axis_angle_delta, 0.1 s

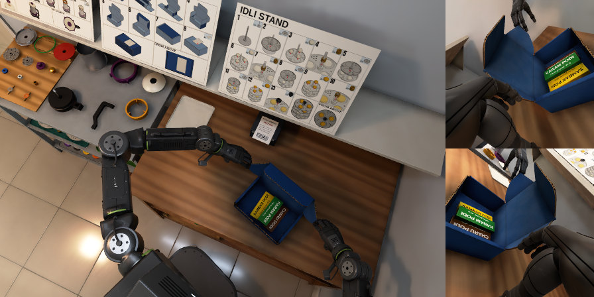R 554 -200 956, 14 12 -98, 38 91 17, 71, tips 12 -2 105, 17 81 106, 4 82 104, -11 81 102, -23 81 89. L 538 198 955, 15 -12 -98, -44 88 -17, 71, tips 13 2 104, 18 -80 106, 4 -83 105, -11 -81 103, -23 -81 89. Base. Camera 223 -40 2122, 25 26 -93, 71 -71 0

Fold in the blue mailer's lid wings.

right position: -2.9 2.5 0.0; rotation: 0.09 0.01 -1.00 7.5; gripper: 7.3; thumb: 0.0 0.0 0.0; index: 0.0 0.0 0.0; middle: 0.1 0.4 -0.1; ring: 0.0 0.0 0.0; little: 0.0 0.1 -0.1
left position: -2.6 -2.6 -0.1; rotation: -0.05 0.05 1.00 7.5; gripper: 7.3; thumb: 0.0 0.0 0.0; index: 0.0 0.0 0.0; middle: 0.1 -0.3 -0.1; ring: 0.0 0.0 0.0; little: 0.0 0.0 0.0
base: 0.0 0.0 0.0
